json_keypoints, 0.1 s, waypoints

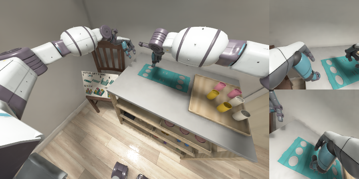R 801 97 949, -1 -1 -100, 99 -12 -1, 9, tips 24 36 132, 26 77 134, 8 54 92. L 852 311 965, -9 -60 -79, -99 11 3, 34, tips 22 -17 154, 23 -88 155, 8 -54 93. Base. Head 22 52. Camera 208 28 1376, 57 23 -79, 38 -93 0
{"right": {"points": [801.9, 98.1, 1069.1, 786.1, 99.1, 949.2, 815.2, 95.5, 948.9], "thumb": [24.1, 36.1, 132.3], "index": [26.3, 77.5, 134.5], "middle": [8.4, 54.2, 92.2]}, "left": {"points": [862.5, 383.8, 1060.1, 825.3, 314.2, 965.8, 878.4, 308.3, 964.4], "thumb": [21.5, -17.2, 153.5], "index": [22.6, -87.8, 154.6], "middle": [8.2, -54.4, 92.8]}, "base": [0.0, 0.0, 0.000], "head": [0.385, 0.909]}

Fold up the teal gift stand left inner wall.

{"right": {"points": [803.6, 117.9, 1046.2, 789.2, 119.6, 926.2, 817.8, 116.9, 926.1], "thumb": [24.1, 36.5, 133.2], "index": [26.4, 77.2, 134.6], "middle": [8.3, 54.0, 91.3]}, "left": {"points": [864.7, 358.0, 1057.0, 829.3, 289.5, 961.7, 878.4, 284.3, 960.0], "thumb": [21.6, -20.5, 153.5], "index": [22.6, -84.7, 154.6], "middle": [8.2, -54.6, 92.8]}, "base": [0.0, 0.1, 0.000], "head": [0.383, 0.907]}
